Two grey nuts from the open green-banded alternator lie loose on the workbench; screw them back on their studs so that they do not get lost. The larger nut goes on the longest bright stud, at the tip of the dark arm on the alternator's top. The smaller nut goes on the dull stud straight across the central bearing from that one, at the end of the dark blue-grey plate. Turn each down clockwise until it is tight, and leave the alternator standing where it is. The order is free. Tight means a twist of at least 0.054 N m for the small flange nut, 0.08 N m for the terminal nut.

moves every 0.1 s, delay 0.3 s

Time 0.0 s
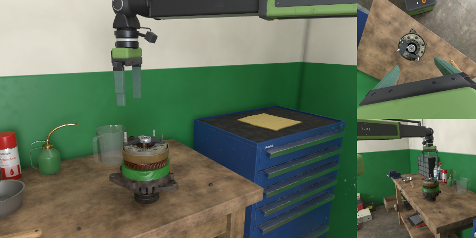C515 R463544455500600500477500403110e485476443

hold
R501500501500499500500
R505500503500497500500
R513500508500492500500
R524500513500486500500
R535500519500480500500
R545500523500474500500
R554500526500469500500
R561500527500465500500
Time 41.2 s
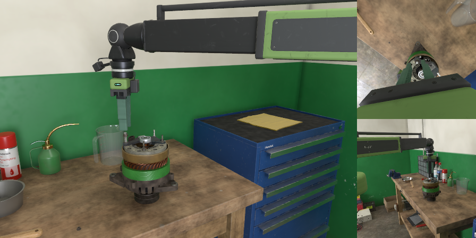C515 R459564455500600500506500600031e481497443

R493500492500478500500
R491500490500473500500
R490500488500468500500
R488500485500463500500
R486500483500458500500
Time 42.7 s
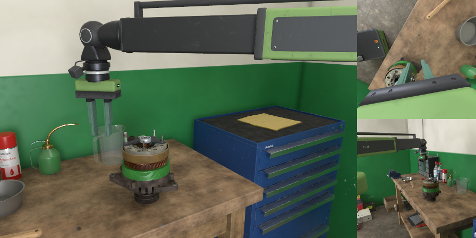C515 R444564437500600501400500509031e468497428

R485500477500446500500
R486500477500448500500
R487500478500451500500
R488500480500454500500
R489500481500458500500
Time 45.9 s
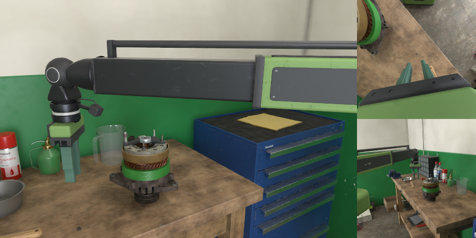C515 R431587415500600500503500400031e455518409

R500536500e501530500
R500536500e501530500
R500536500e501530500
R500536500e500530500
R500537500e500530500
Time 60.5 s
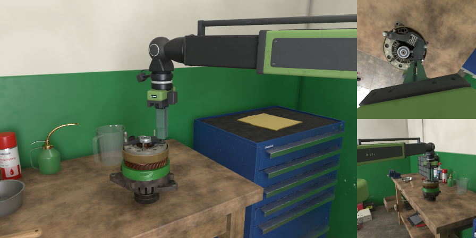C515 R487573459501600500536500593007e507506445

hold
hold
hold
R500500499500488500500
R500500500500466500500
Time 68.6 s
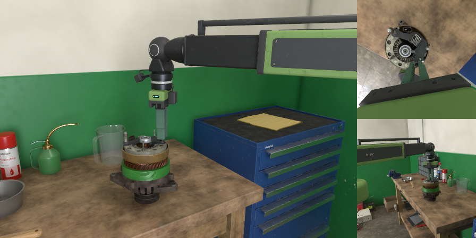C515 R487573459501600501517499599014e507506445

R500500500500427500500
R500500500500427500500
R500500500500427500500
R500500500500427500500
R500500500500427500500
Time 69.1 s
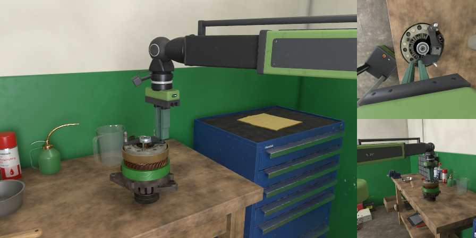C515 R487573459500600501425500567014e508506445

R500500500500427500500
R500500500500427500500
R500500500500427500500
R500500500500427499500
R500500500500427499500
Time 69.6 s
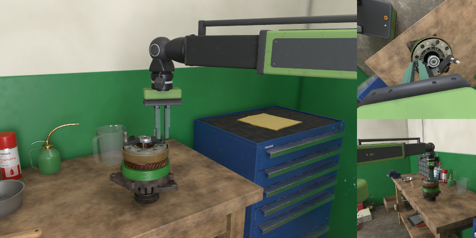C515 R487573459499600501405499470014e508506445

R500500500500427500500
R500500500500427500500
R500500500500427500500
R500500500500427500500
R500500500500427500500
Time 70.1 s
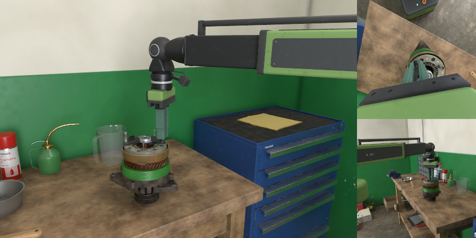C515 R487573459500600500477500403014e508506445

R500500500500427500500
R500500501500427500500
R500500500500427500500
R499500500500427500500
R500500500500431500500
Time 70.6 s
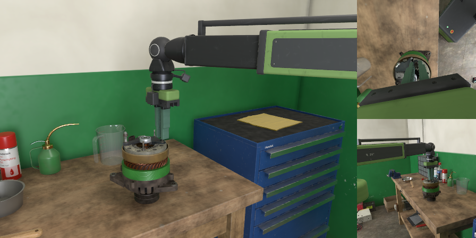C515 R487573459500600499572499430014e508506445

R500500500500450500500
R500500500500472501500
hold
R500500500500497500486
hold
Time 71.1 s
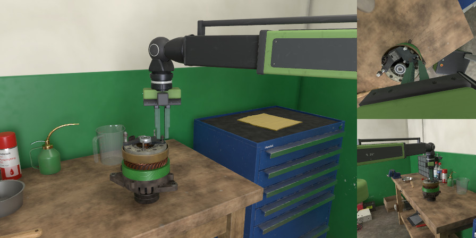C515 R487573459501600499598499520014e507506445

hold
hold
hold
hold
R500500500500504500500
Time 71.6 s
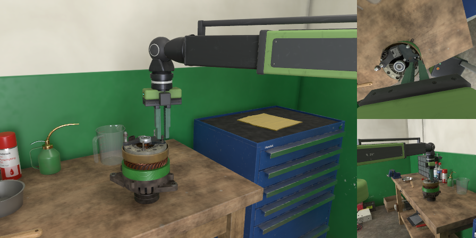C515 R487573459501600499596499529014e507506445

R500500500500523500500
R500500500500545500500
R500500500500563500500
R500500501501570500500
R500500501501573500500
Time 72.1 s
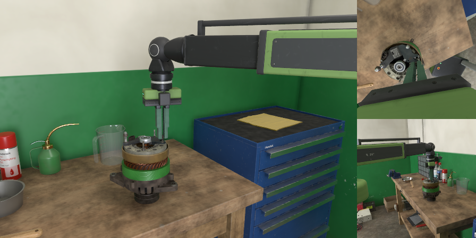C515 R487573459501600499597499523007e507506445

R500500501501573500500
R500500501500573500500
R500500501500573500500
R500500501500574500500
R500500501500574500500
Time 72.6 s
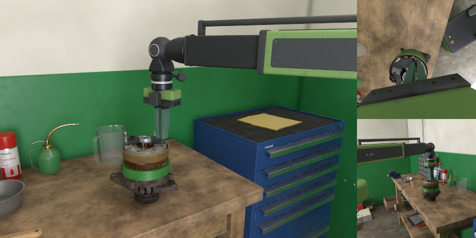C515 R487573458500600500582500443007e508506445

R500500501500574500500
R500500501500573500500
R500500501500573500500
R500500501500573500500
R500500500500573500500
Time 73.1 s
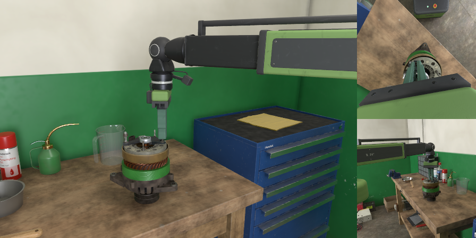C515 R487573459499600500483499401007e508506445

R500500500500573500500
R500500500500574500500
R500500500500574500500
R500500500500574500500
R500500500500573500500
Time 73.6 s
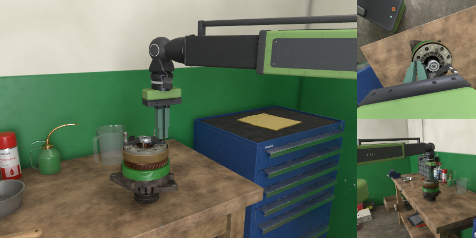C515 R487573459500600500407500464007e508506445

R500500501500573500500
R500500501500573500500
R500500501500573500500
R500500501501574500500
R500500500501574500500
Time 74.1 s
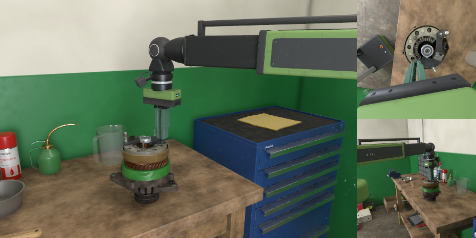C515 R487573459500600500421500561007e508506445

R500499500501570500500
R500499500500550501500
R500499500500528501500
hold
hold
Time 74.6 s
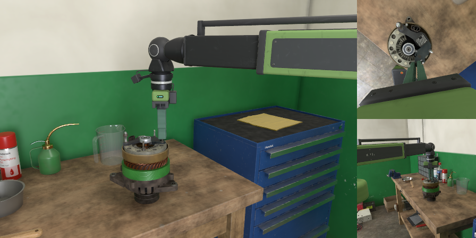C515 R487573459501600500512500599007e507506445

hold
R500500500500500500500
hold
hold
R500500500500500500514
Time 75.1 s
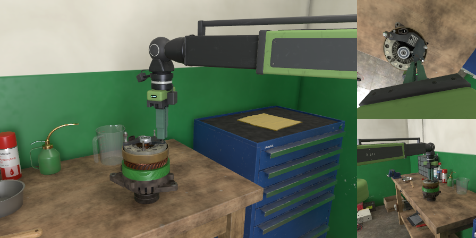C515 R487573459501600500536500593007e508506445

R500500500500500500507
hold
R500500500
R500500500500488500500
R500500500500466500500
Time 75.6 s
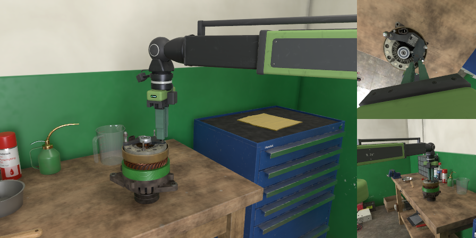C515 R487573459501600500536500593014e507506445

R500499500500446500500
R500500500500434500500
R500500500500430500500
R500500500500428500500
R500500500500428500500
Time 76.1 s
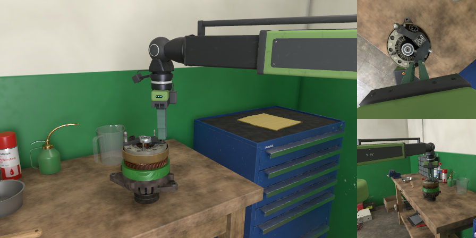C515 R487573459501600500498500600014e507506445

R500499500500428500500
R500500500500428500500
R500500500500428500500
R500500500499428500500
R500500500499428500500
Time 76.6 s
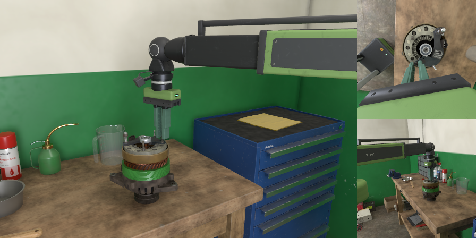C515 R487573459500600501414500552014e507506445

R500500500500428500500
R500500500500428500500
R500500500500428500500
R500500500500429500500
R500500500500441500500
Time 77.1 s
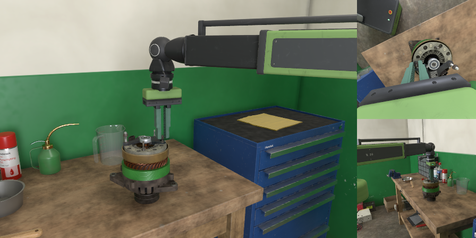C515 R487573459499600500411499454014e508506445

R500500500500462500500
hold
hold
R500500500500499500486
hold
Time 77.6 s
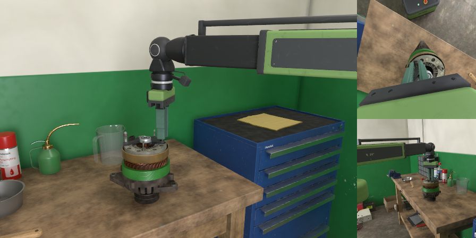C515 R487573459499600500473499404014e508506445

hold
hold
R500500500500511500500
R500500500500532500500
R500500500500551500500
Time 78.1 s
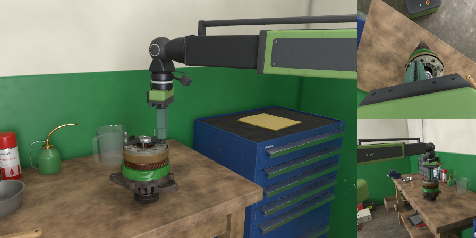C515 R487573459499600500475499403007e508506445

R500500501500562500500
R500500501500566500500
R500500501500567500500
R500500501500568500500
R500500501500567500500
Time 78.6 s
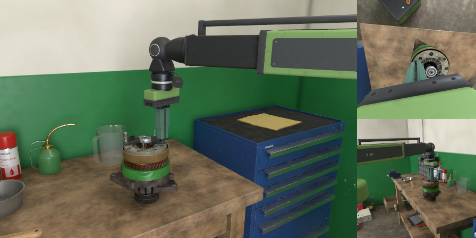C515 R487573459499600500429499430007e508506445

R500500501500567500500
R500500501500567500500
R500500501500568500500
R500500501500568500500
R500500501500568500500
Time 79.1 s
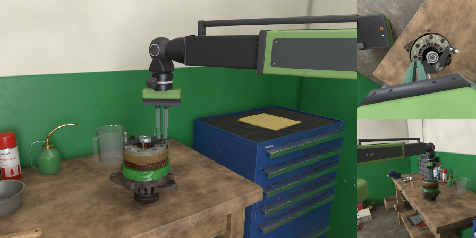C515 R487573459500600500401500517007e508506445

R500500501500568500500
R500500501500568500500
R500500501500567500500
R500500500501556500500
R500500500501536500500
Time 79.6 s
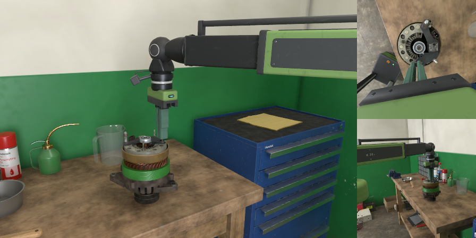C515 R487573459500600500457500590007e508506445

hold
R500500501500506500500
hold
hold
R500500501500500500522
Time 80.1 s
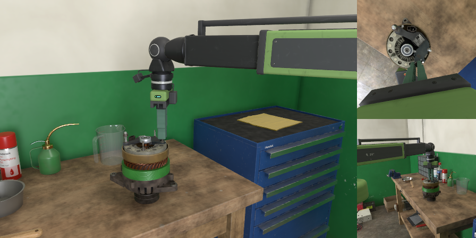C515 R487573459500600500515499599008e508506445

hold
hold
hold
hold
hold
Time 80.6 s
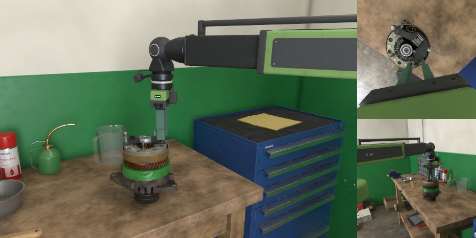C515 R487573459500600500516500599030e508506445

R500498500
R500492500e500492499
R500483500e500483499
R500473500e500476499
R500466500e500472499
R500464500e500470499
R500463500e500470500
R500464500e500470500
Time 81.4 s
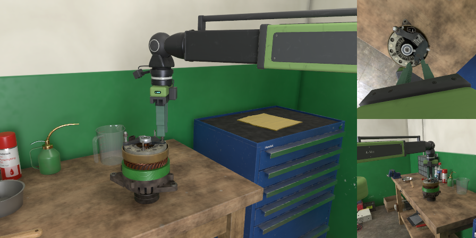C515 R487570459500600500515500599030e508502445

R500468500e500470500
R500475500e500475500
hold
hold
hold
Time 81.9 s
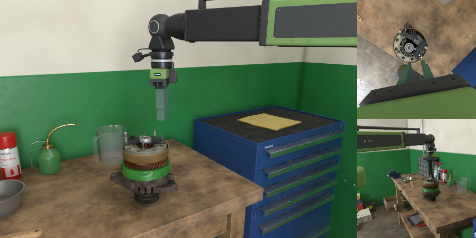C515 R487556459500600500515500599030e508489445

hold
hold
hold
hold
hold
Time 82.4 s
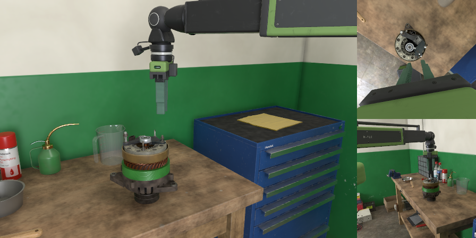C515 R487553459500600500515500599030e508485445

hold
hold
hold
hold
hold
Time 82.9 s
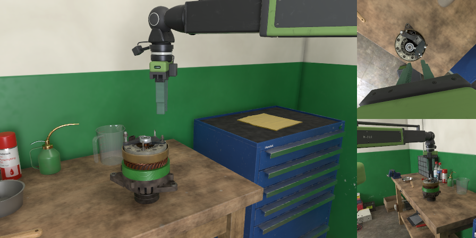C515 R487553459500600500515500599030e508485445

done
